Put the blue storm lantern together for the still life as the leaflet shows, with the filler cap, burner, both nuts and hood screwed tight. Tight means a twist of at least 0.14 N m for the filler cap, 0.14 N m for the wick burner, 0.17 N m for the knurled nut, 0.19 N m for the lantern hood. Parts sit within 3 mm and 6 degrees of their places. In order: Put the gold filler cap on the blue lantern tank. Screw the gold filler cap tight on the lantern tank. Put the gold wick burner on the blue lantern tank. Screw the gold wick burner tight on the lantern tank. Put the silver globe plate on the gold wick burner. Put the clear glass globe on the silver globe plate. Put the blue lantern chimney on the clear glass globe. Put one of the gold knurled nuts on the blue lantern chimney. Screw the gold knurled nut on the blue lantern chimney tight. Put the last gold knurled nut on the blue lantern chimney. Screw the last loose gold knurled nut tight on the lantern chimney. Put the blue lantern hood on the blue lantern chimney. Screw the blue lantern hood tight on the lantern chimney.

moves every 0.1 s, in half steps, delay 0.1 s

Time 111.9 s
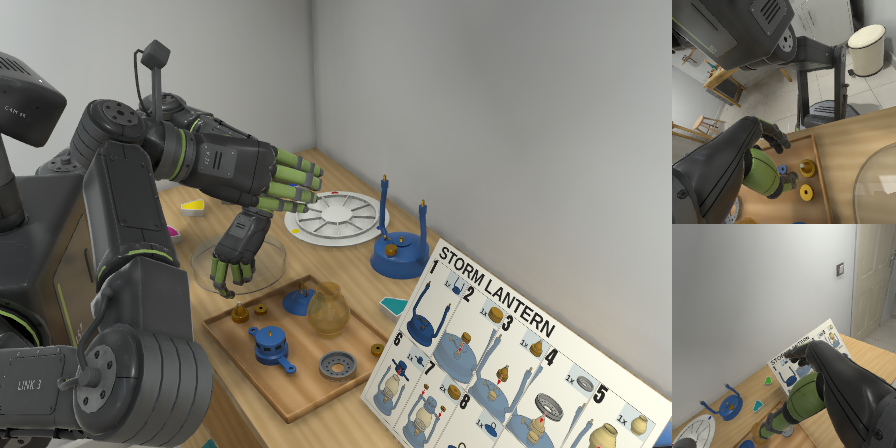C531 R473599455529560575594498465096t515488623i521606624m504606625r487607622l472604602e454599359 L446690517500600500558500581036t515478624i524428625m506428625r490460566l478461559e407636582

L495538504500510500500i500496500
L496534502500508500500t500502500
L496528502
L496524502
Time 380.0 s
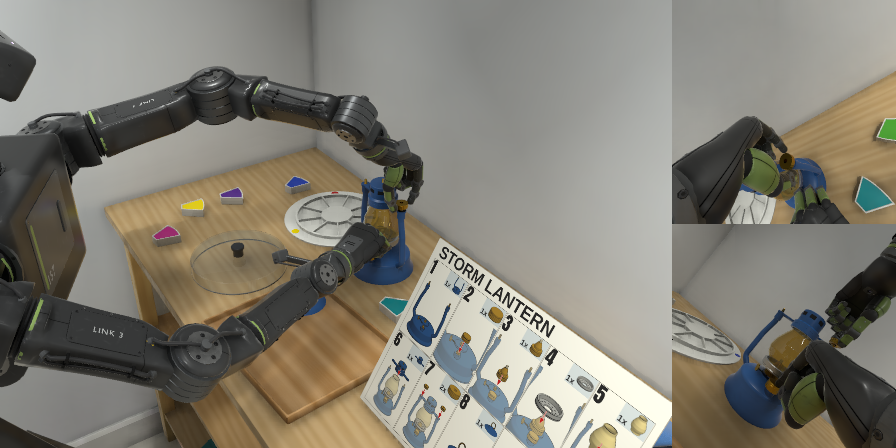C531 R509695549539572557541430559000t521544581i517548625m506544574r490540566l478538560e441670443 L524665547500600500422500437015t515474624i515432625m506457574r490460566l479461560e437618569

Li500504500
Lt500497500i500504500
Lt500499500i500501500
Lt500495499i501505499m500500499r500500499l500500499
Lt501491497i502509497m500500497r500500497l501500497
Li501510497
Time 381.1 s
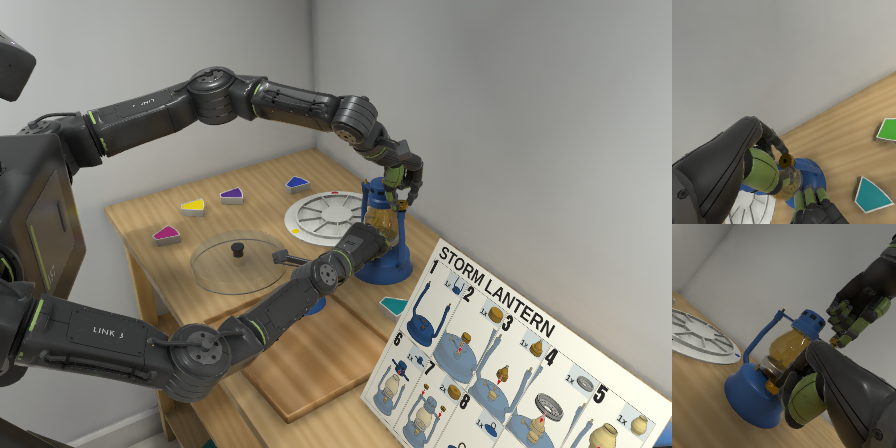C531 R509695549539572557541430559000t521544581i517548625m506544574r490540566l478538560e441670443 L524666547500600500422500438009t515470624i515436625m506457569r490460561l479461555e437618569

Lt500496499i500504499m500500497r500499498l500499498
Lm500499498l500499499
Ri504482492 Lr499498500
Li501505499m500500501l500499501
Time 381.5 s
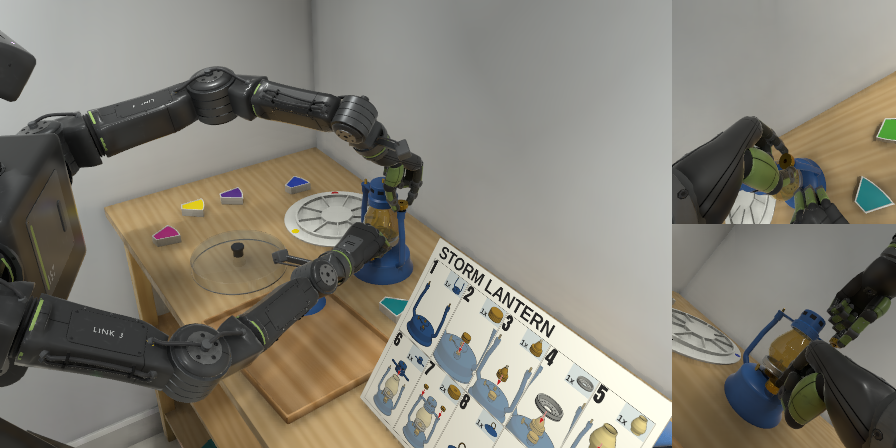C531 R509695549539572557541430559000t521544581i517548625m506544574r490540566l478538560e441670443 L524665547500600500422500438010t515470624i515435625m506456565r490460558l479460553e437618569

hold
Ri504483493
Ri503484493 Lt500495499i500506499
hold
Lt501491498i502509498m500500501r500500501l500500501
Lt500502500i501498500m500500502r500500502
Ri503485493 Lt500505500i500495500m500500503r500501502l500500502
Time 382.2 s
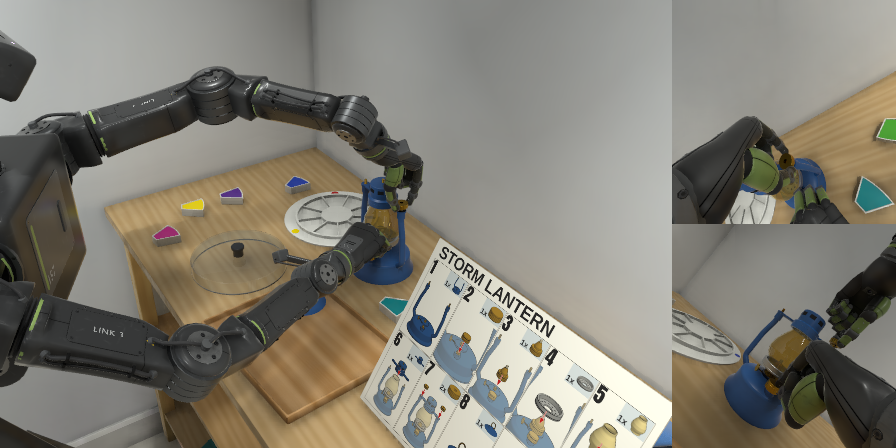C531 R509695549539572557541430559000t521544581i517547624m506544574r490540566l478538560e441670443 L524665547500600500422500437009t515470624i516436626m506457567r490458559l478459554e437618569

Lm500500503r500501502l501501502
Lt501503500i499497500m500500503r500500502l501501502
Li499499500r500500502
Lt502500500m500500502r500500502l500500502
Lt501496499i500504499
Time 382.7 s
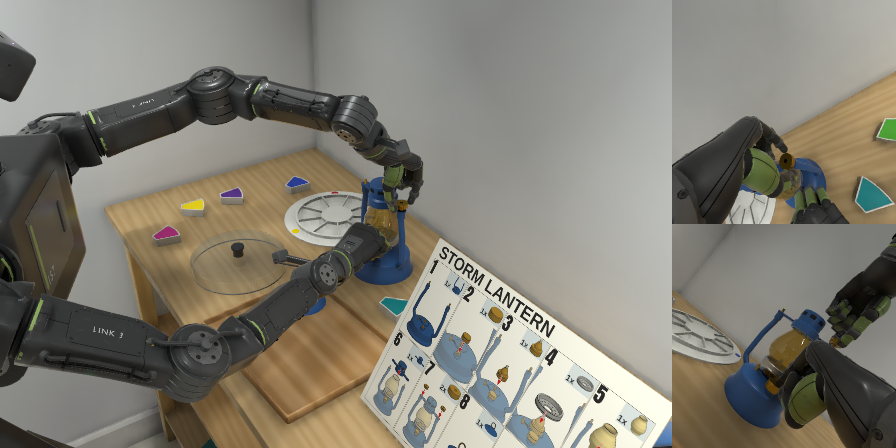C531 R509695549539572557541430559000t521544581i517548625m506544574r490540566l478538560e441670443 L524665547500600500422500437017t516475624i515431626m506457571r490459563l479460557e437618569

Lt500489498i501511498r500500501
Lt500485497i502516497m500499501r500500501
Lt497487497i502514497
hold
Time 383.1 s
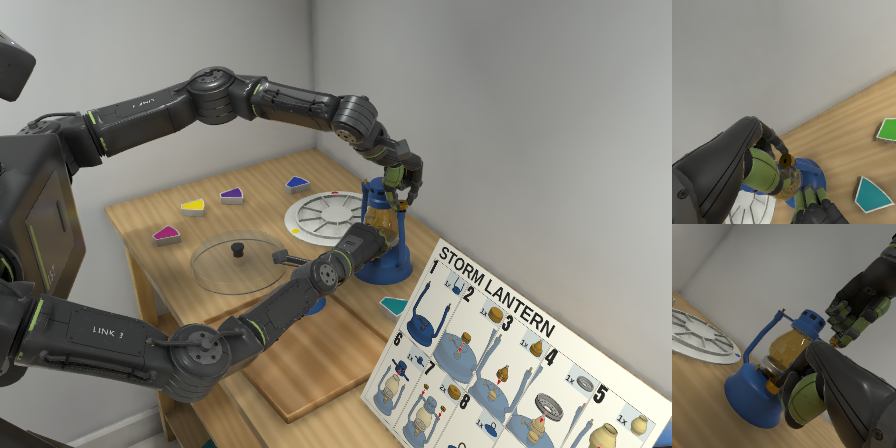C531 R509695549539572557541430559000t521544581i517548625m506544574r490540566l478538560e441670443 L524665547500600500422500438009t516469623i515436625m507456572r490459564l478460558e437618569

Lt497488497i503513496m500500501l500500501
Lt497487497i504513496r500500501
Lt496486497i505513496
Lt496485497i504514496
Ri504483492 Lt496484497i503514496
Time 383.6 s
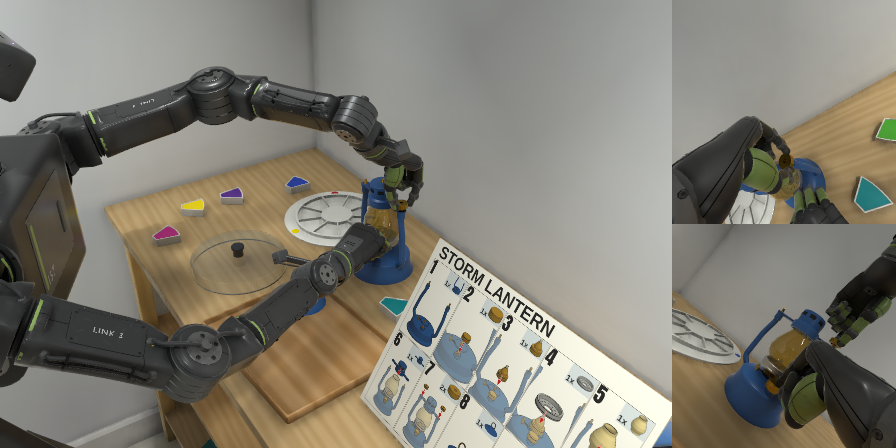C531 R509695549539572557541430559000t521544581i517548625m506544574r490540566l478538560e441670443 L524665546500600500422500438007t513469624i520438625m507456573r490459565l478460559e437618568

Lt498484497i501513496
Lt500484497i500513496
Ri504482492 Lt495497500i504499501
Lt494499499i505496501
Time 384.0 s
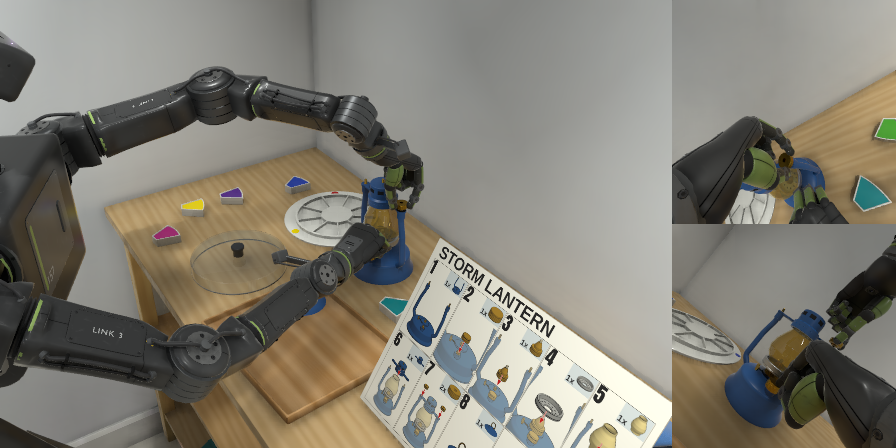C531 R509695549539572557541430559000t521544581i517549625m506544574r490540566l478538560e441670443 L524665546500600500422500438002t505466624i526444624m507456573r490459565l478460559e437618568

Lt493501499i505494501
Lt498503499i501494500
Lt506506500i495493500
Lt514508500i488492500
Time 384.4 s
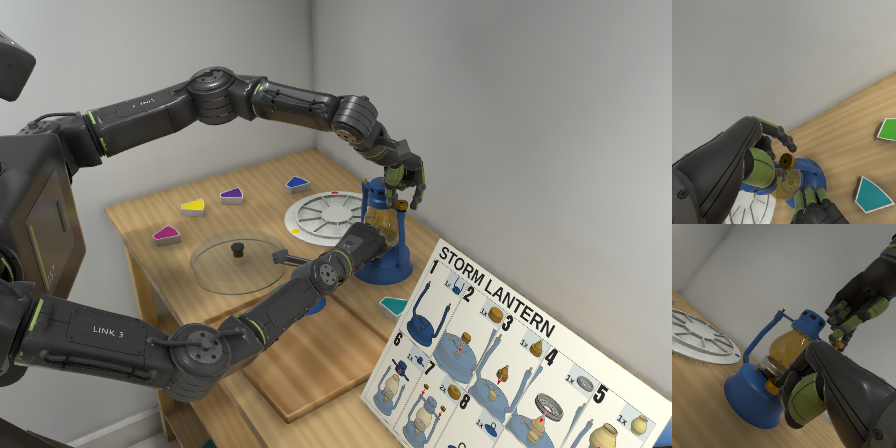C531 R509695549539572557541430559000t521544581i517547624m506544574r490540566l478538560e441670443 L524666547500600500422500437005t498467624i531438625m507456573r490459565l478460559e437618569

Lt516506500i485494500
Lt511501500i490499500
Lt505493499i496507499
Lt502487497i501514497
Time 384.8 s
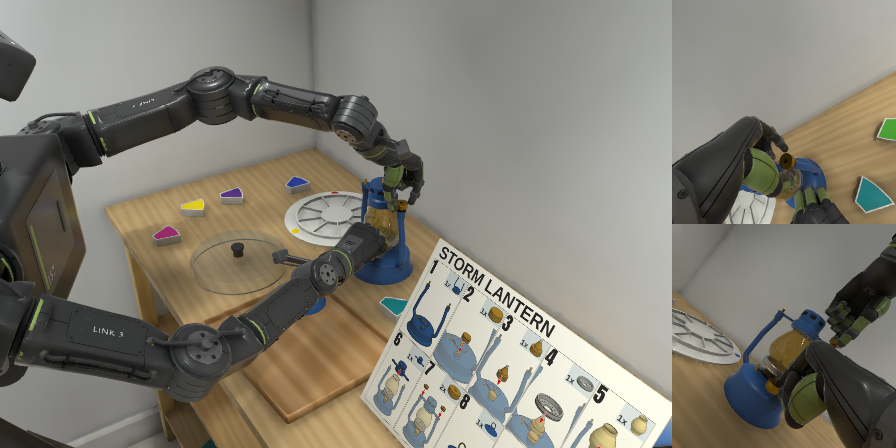C531 R509695549539572557541430559000t521544581i517547624m506544574r490540566l478538560e441670443 L524665547500600500422500437016t515474624i516431625m507456573r490459565l478460559e437618569

Lt501485497i502515497
Ri503484493 Lt497488497i502513497
Lt497488497
Lt496487496i503513496
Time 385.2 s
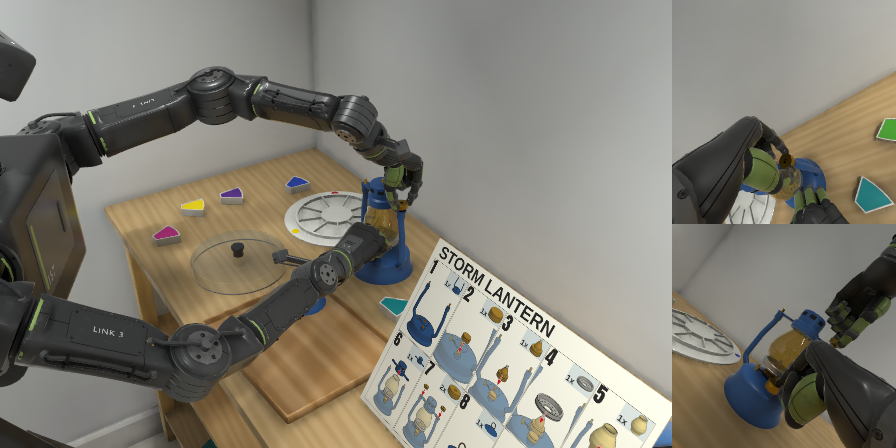C531 R509695549539572557541430559000t521544581i517547624m506544574r490540566l478538560e441670443 L524665547500600500422500438008t515469624i516436625m507456573r490459565l478460559e437618569

Ri503485493 Lt496486496i504513496
Lt496485497i505514496
Ri503484493 Lt497484497i504514496
Lt498484497i503514496
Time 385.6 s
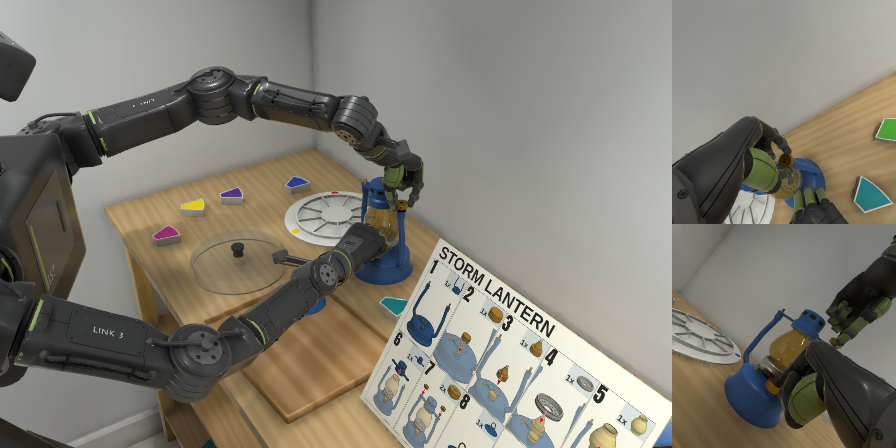C531 R509695549539572557541430559000t521544581i517548625m506544574r490540566l478538560e441670443 L524665546500600500422500438006t510469624i522439625m507456573r490459565l478460559e437618568

Lt499483497
Ri503484493 Li499512497
Lt495498499i504497501
Lt494501499i506494501
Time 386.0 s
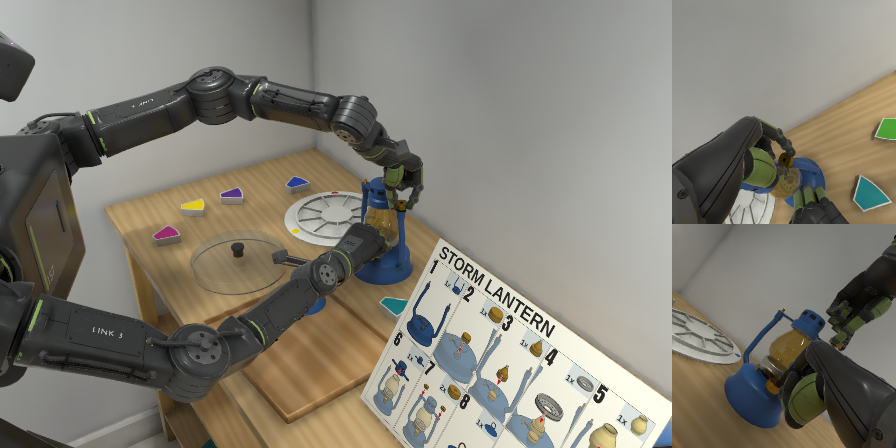C531 R509695549539572557541430559000t521544581i517548625m506544574r490540566l478538560e441670443 L524665546500600500422500438000t503466624i528445625m507456573r490459565l478460559e437618568

Lt495502500i504493501
Ri503484492 Lt502505500i498492500
Lt510508500i489492500
Lt516507500i485493500
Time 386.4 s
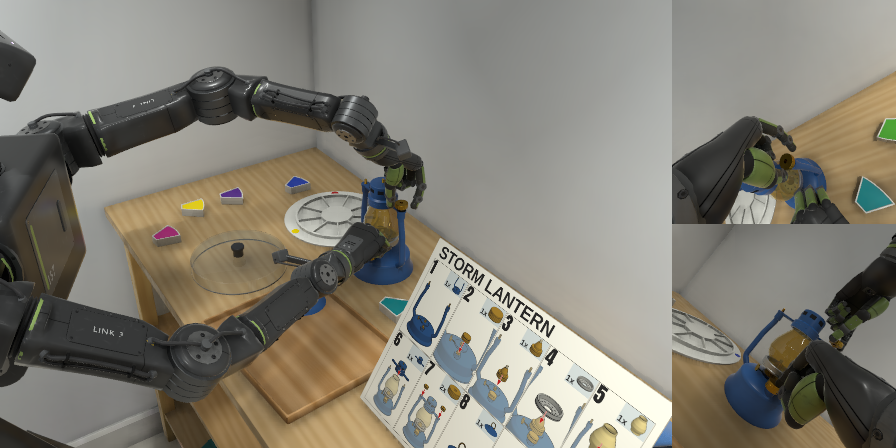C531 R509695549539572557541430559000t521544581i517548625m506544574r490540566l478538560e441670443 L524666547500600500422500437008t501469624i529436625m507456573r490459565l478460559e437618569

Ri503484493 Lt514504499i488497500
Ri503485494 Lt508497499i494504499
Ri503484493 Lt503489498i499511498
Ri504483492 L500500500t501485497i502515497
